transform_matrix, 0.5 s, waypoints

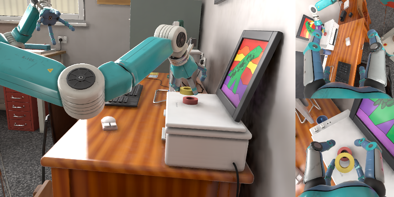R 653 -476 206, 69 17 -70, -33 -79 -51, 65, tips 0 -39 123, 39 0 124, 0 39 123, -39 0 123. L 420 91 360, -1 -83 -55, -100 3 -2, 126, tips 0 73 123, 73 0 123, 0 -73 123, -73 0 123. Camera 5 -1009 384, 63 73 -28, 76 -64 4
right matrix: 0.643 -0.334 0.689 0.653 -0.589 -0.791 0.166 -0.476 0.490 -0.513 -0.705 0.206; gripper: 0.065; thumb: 0.000 -0.039 0.123; index: 0.039 0.000 0.124; middle: 0.000 0.039 0.123; ring: -0.039 0.000 0.123
left matrix: -0.028 -1.000 -0.012 0.420 -0.550 0.025 -0.835 0.091 0.835 -0.017 -0.550 0.360; gripper: 0.126; thumb: 0.000 0.073 0.123; index: 0.073 0.000 0.123; middle: 0.000 -0.073 0.123; ring: -0.073 0.000 0.123

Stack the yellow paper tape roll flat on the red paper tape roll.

right matrix: 0.641 -0.334 0.691 0.679 -0.590 -0.791 0.165 -0.471 0.491 -0.513 -0.704 0.182; gripper: 0.049; thumb: 0.000 -0.038 0.123; index: 0.039 0.000 0.123; middle: 0.000 0.030 0.121; ring: -0.028 0.000 0.121
left matrix: -0.028 -1.000 -0.012 0.420 -0.550 0.026 -0.835 0.091 0.835 -0.017 -0.550 0.360
